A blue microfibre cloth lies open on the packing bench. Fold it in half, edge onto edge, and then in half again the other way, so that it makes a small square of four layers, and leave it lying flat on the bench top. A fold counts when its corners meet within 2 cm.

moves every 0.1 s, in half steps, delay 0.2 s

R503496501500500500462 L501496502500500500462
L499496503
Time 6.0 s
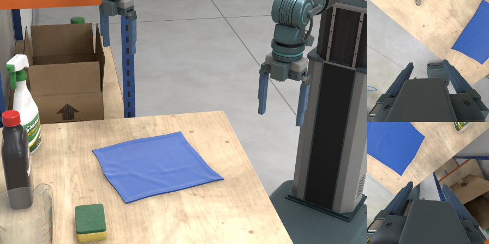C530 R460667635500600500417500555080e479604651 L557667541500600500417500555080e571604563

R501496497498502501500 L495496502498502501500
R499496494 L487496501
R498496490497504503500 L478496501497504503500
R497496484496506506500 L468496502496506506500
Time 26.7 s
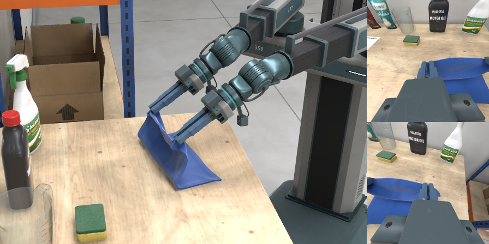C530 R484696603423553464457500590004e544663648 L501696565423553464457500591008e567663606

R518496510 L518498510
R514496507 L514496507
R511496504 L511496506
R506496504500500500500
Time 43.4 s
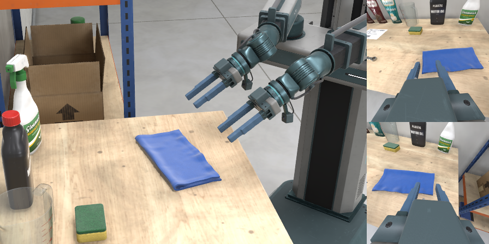C530 R509695619423552463457500590041e565663666 L530695575422551463458500591042e594663617

R501462502e497458497 L501462502e497458497
R501476502 L501478502
hold
L501498502
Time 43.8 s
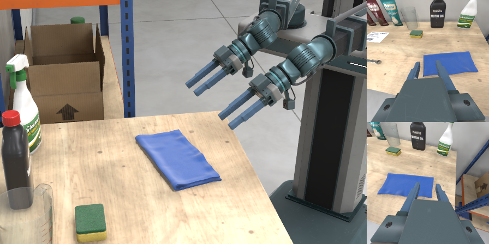C530 R509688619423553464457500590041e565654665 L530688575423553464458500591042e594654616

hold
R503498501
R503498501500500500516
L503496501
R500500500502500499500 L506496499
R500504496503500497500 L511498495
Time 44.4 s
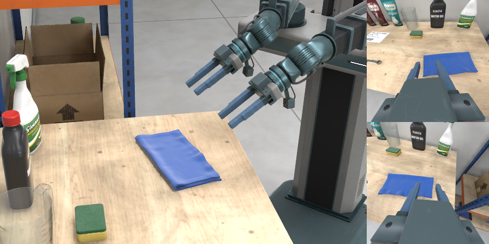C530 R509688618423553464457500590041e565655665 L530688575423553464458500591042e594655617

R501508488502500495500 L516498491
R502512486504502494500 L520496486
R503516483507502490500 L526496484
R503520479506500489500 L532498483
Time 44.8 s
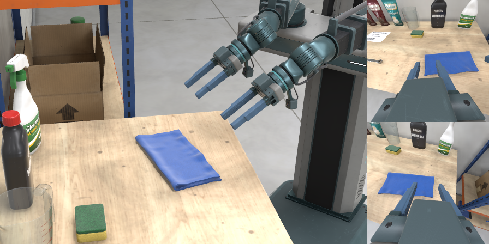C530 R509690617425556465457500590057e564655662 L532688573423553464458500591042e596655615

R504524474508500488500 L537498479
R503526468509502485500 L538498478
R504530465510502484500 L539498475
R503532463511502482500 L541498475
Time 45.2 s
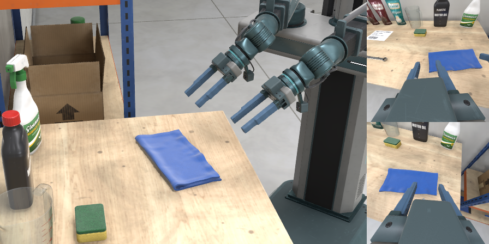C530 R510695611430564469458498591057e561655653 L539688568423553464458500591042e602655611

R502532462511502482500 L543498474
R503530459513502481500 L542498476
R503530459512500479500 L538496478
R505530458512500479500 L533496481
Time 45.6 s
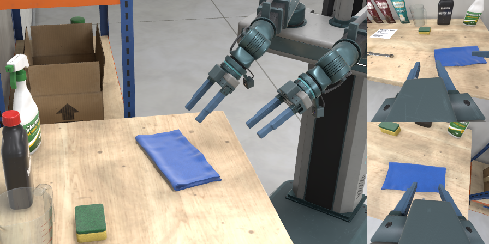C530 R510702602439576476459496591057e555655639 L548688562423553464458500591042e610655606

R504528456514502478500 L528498480
R505526454514502478500 L526498484
R504524456514502478500 L523498487
R505520458512502479500 L516496493
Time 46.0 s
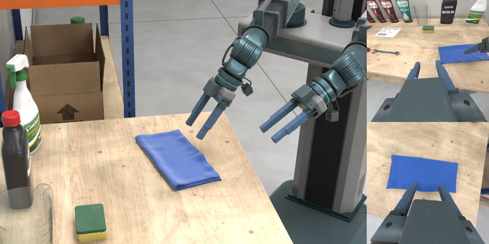C530 R511709592452586485459493591057e548655623 L555688557423553464458500591042e615655602

R504518456512502479500 L511496495
R507514457512502479500
R506512460512502479500
R505508463511502482500
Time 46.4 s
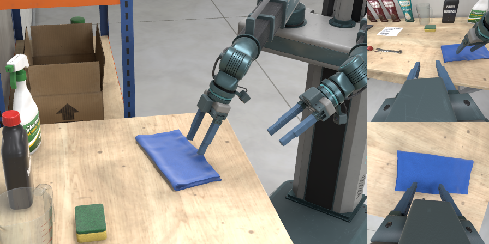C530 R512714582466594495459490591057e541655607 L558688555423553464458500591042e617655601

R506506464511502482500 L501498502
R505504467510502482500
R503502472509502485500
R501500478508500488500
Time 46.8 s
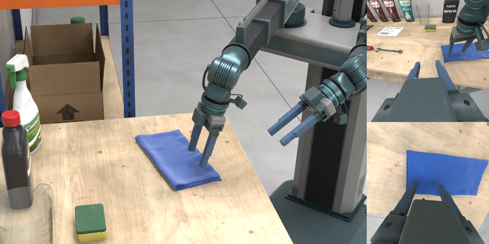C530 R513716573481598505459488590057e534655593 L558688555423553464458500591042e617655601

R502498479508500488500
R502498481507502490500
R500496487506500493500
R500496491502500495500
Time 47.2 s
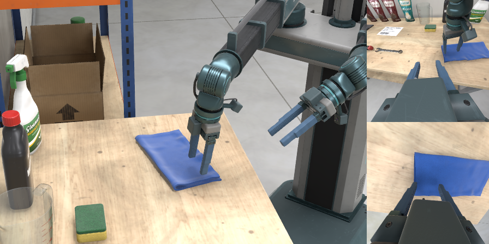C530 R514717568490599511458486590057e529655584 L558688555423553464458500591042e617655601

R501496493
R501496497501500497500
hold
hold
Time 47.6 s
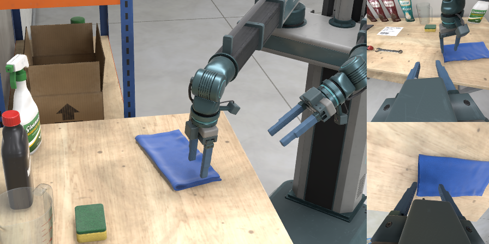C530 R514717565493599513458486590057e527655581 L558688555423553464458500591042e617655601

hold
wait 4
R502496499
R503496497
R503496497
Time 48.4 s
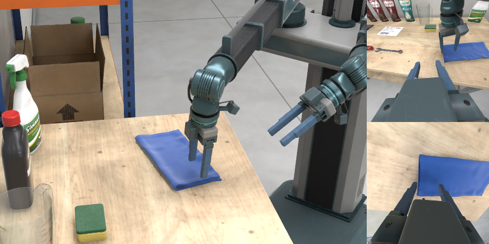C530 R514717565494599513458486589057e527655581 L558688555423553464458500591042e617655601

R502496499
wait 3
R501498502 L499498503
R501506502e502510499 L499508503e500510500
R501522502e502526499 L501522502e499526498
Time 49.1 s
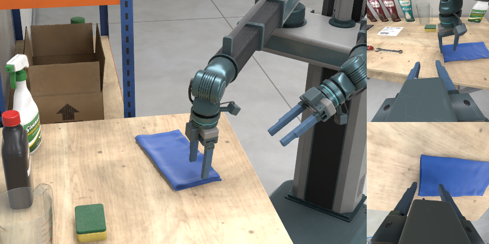C530 R514717564494599513458486589057e527655580 L558688555423553464458500591042e617655601

R500534500e502536499 L501534502e500536500
R500532500e500536500 L501534502e500536500
R501520502 L501520502
hold
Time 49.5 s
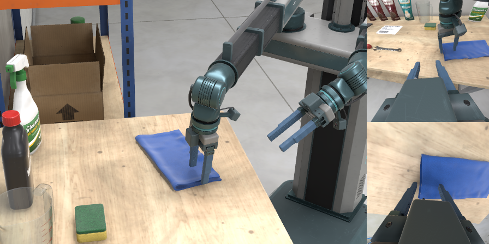C530 R514724564494599513458485589057e527661580 L558695555423553464458500591042e617661601

R500498500 L500498500
L501500502
R501496502
hold
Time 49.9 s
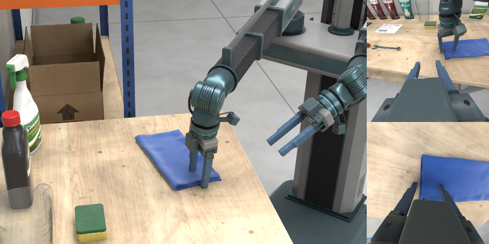C530 R514724564494599513458486589057e527662580 L558695555423553464458500591042e617662601

hold
hold
R501498502 L499500503
R501500502
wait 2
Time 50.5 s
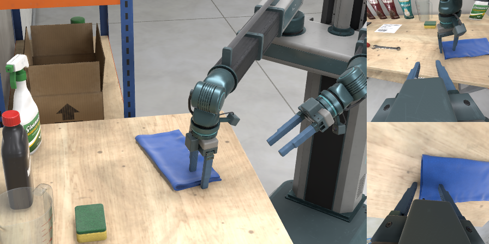C530 R514724564494599512458487590057e527662580 L558695556423553464458500591042e617662601

R500498504503500501496
R498498505504500500492
R499498507
R497498508505500502488
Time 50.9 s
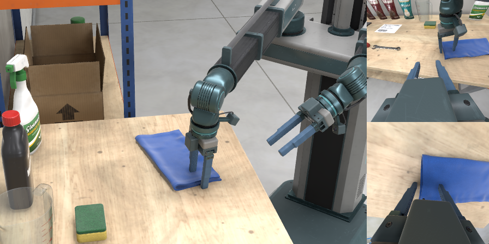C530 R514724564495599511458488590057e526662581 L558695556423553464458500591042e617662601

R494496516
R494496520508500503490 L498498501
R492496521508500503490
R490494527 L499498503
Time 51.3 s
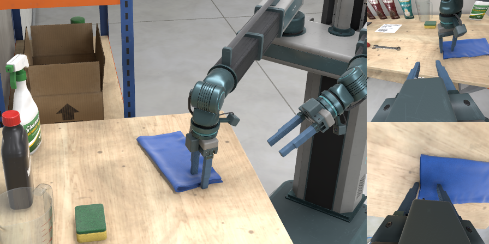C530 R515724563495599509458490590042e527662581 L559695555423553464458500591042e617662601

R488494527
R487494530510500502490
R487494530
R486494531511500504490
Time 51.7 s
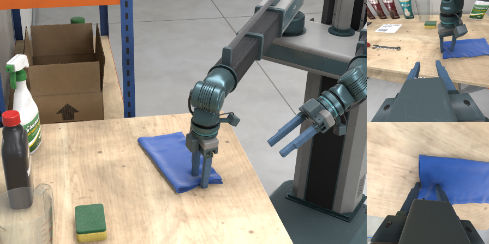C530 R515724563496600508457490590042e526662582 L559695555423553464458500591042e617662601

R486494531
R491494519506500504490
R489494520 L499498503
R490496522505500502490
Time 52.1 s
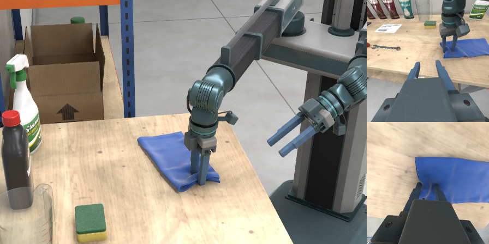C530 R514724565495599510457488590034e526662583 L559695555423553464458500591042e617662601

R494496516
R497496508503500501490
R496496506500500500490 L501496502
R496496506500500500500
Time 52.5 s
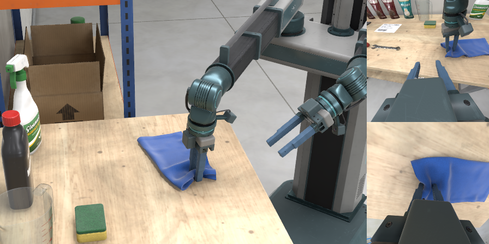C530 R512724568494599513457486589024e526662584 L558695555423553464458500591042e617662601

R499496507
R499496507500500500497
R498496505500500500493
hold
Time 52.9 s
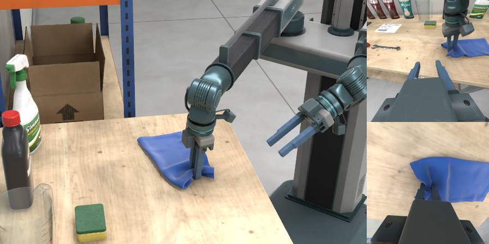C530 R512724569494599513457485589011e525662584 L558695555423553464458500591042e617662601

R501498502500502500495
R501498502498502501495 L500498500
R499498503498500501495
hold
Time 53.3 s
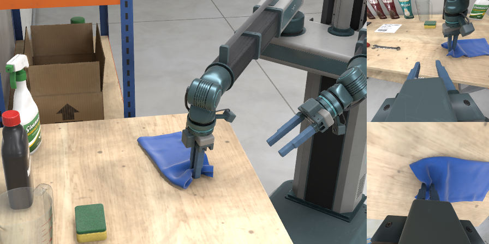C530 R512724569494599513458485590010e525662584 L558695555423553464458500591042e617662601

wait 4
R501492502 L501492502
R501480502e498482501 L501478502e500482500
R499462503e497468499 L501464502e500468500
R499452503e496458500 L502454504e500458500
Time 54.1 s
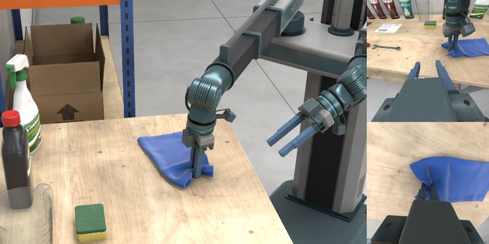C530 R512723569494599513458485589009e526660584 L558694555423553464458500591042e617660601

R501454502e497458499 L500454504e498458501
R501468502e497472499 L499468503e497472499
hold
L501496502
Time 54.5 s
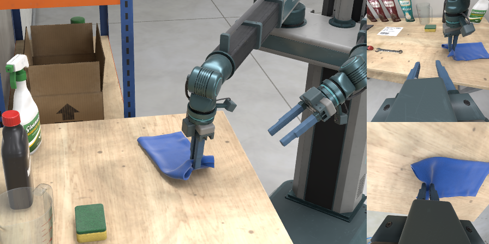C530 R512715569494599513458486589009e525652585 L558686555423553464458500591042e617652601

hold
hold
R501496502499500498500
R501496502497500497500
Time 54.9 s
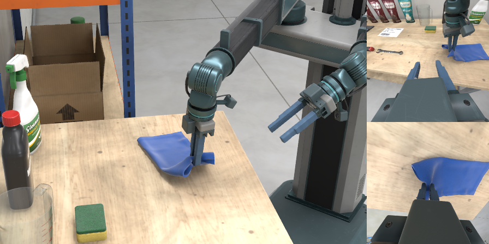C530 R512714569494599513458486589009e525652585 L558685555423553464458500591042e617652601

R499496503495500498500
R500496504492500497500
R500498504491500495500
R499496503489500494500
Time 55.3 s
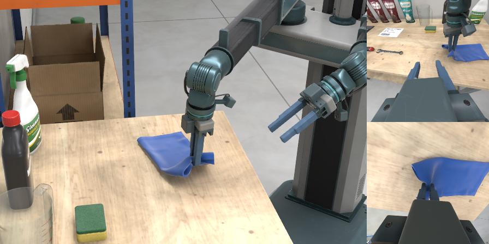C530 R512715569496600509458490590009e524652587 L558685555423553464458500591042e617652601

R501496502486500493500
R502496504484500494500
R502494504481500493500
R500492504481500491500
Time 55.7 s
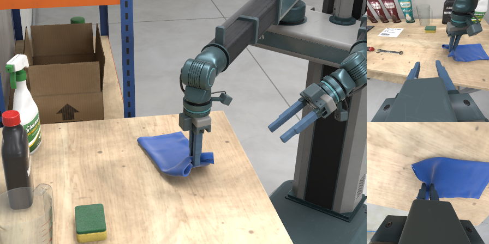C530 R512715569500600500457500590009e522652593 L558685555423553464458500591042e617652601

R498490505480500489500
R499488507478500490500
R496486511478500490500
R495484513477500488500
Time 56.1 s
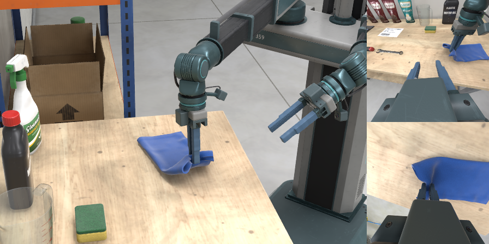C530 R511714570507599485458517589008e518652602 L558685555423553464458500591042e617652601

R494480516475500489500
R493478519475500489500
R492476521478500490500
R493476523478500490500
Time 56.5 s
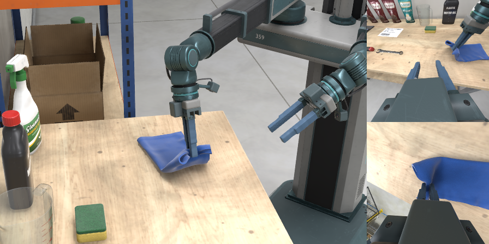C530 R510711573515593468460535585008e513652615 L558685555423553464458500591042e617652601

R491474524478500490500
R489472525480500489500
R489474525481500491500
R490474527483500492500
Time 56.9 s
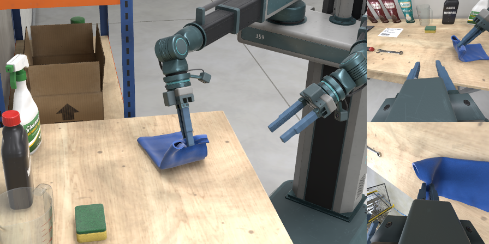C530 R508706578522586454463551578008e508652628 L558685555423553464458500591042e617652601

R492476526486500493500
R489476525487500495500
R489478525489500494500
R489480525489500496500
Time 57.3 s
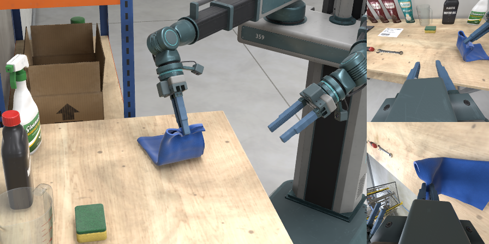C530 R505702584526579444466562571008e505652638 L558685555423553464458500591042e617652601

R490482522492500497500
R492484521492500497500
R493486519494500496500
R494488516497500497500
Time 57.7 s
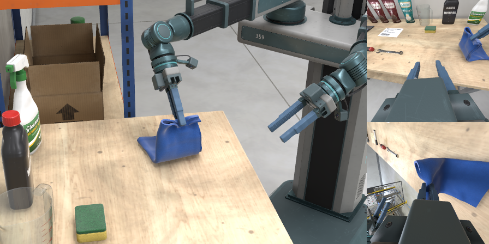C530 R503698588529574439468568566008e502652646 L558685555423553464458500591042e617652601

R495490513497500499500
R497492512497500499500
R497492512
R498494510
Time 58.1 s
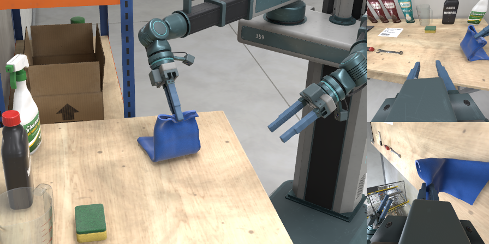C530 R501697591530571437470570565008e500652649 L558685555423553464458500591042e617652601

R499494507498500501500
hold
R502496504500500500500
hold
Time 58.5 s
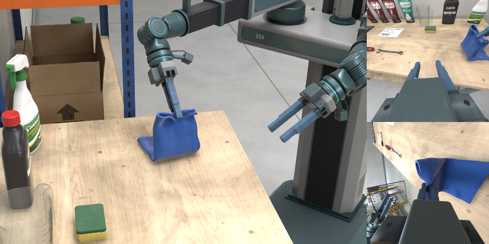C530 R501697593530571436470571564008e500652651 L558685555423553464458500591042e617652601

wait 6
R500500500 L501502502
R500512500e499516498 L501514502e499516498
R503530501e499532498 L501532502e499532498
R503544501e501542497 L503544501e499542498
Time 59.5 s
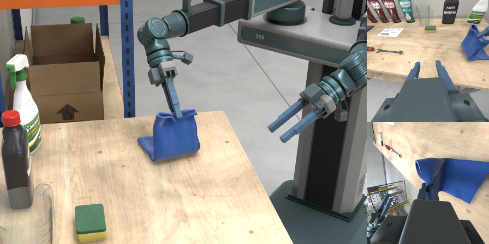C530 R501698592530571436470571564008e500654651 L558687555423553464458500591042e617654601

R501550502e500544496 L503550501e497544497
R501548502e500544496 L501550502e497544497
R501542502e498542501 L501542502e499542498
R501528502e497536503 L501526502e503536501
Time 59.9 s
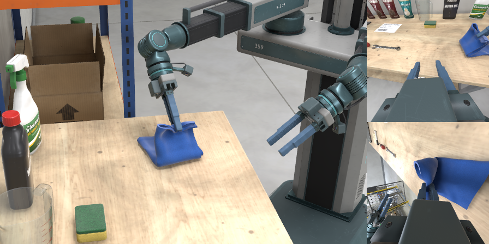C530 R501710592530572437469570565008e500664650 L558699555424554464458500591042e616664601

hold
L501498502
hold
hold
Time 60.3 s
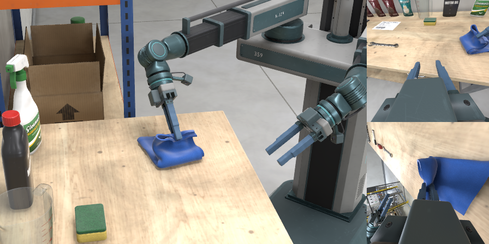C530 R501713593530571436470571564008e500668651 L558701555423553464457500591042e617668601

R501496502
R500496504
R499496507
R497496508
R498496510
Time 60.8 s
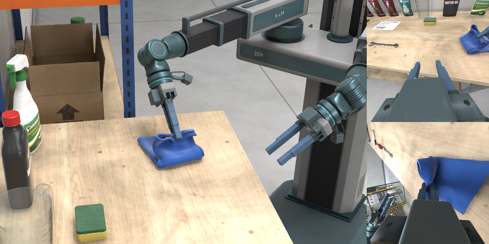C530 R501713593530571436470571564008e500668651 L558701555423553464458500591042e617668601

R497496512
R495496513
R495496513
R494496516
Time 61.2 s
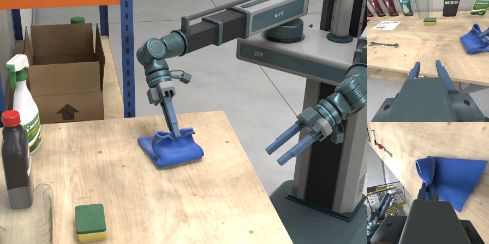C530 R499713596530571436470571564008e499668653 L558701555423553464458500591042e617668601

R495496518
R495496518
R494496516
R494498516
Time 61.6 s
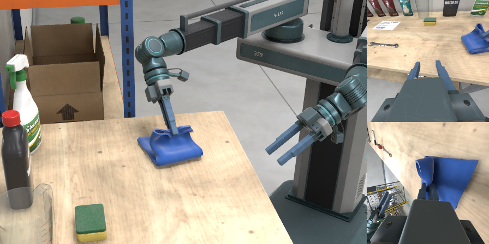C530 R498712599530571436470571564008e498668656 L558701555423553464458500591042e617668601

R496498515
R496496515
R495496513
R496496511
